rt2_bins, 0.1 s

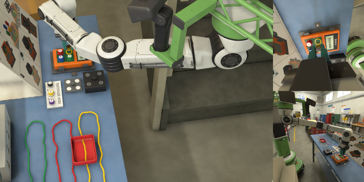R 923 208 87, 0 1 -100, -54 -84 -1, 18. Base. Camera -173 918 1417, 44 -45 -78, -68 -73 4

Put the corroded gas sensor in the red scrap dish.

0 113 137 128 128 128 128 255 128 128 128
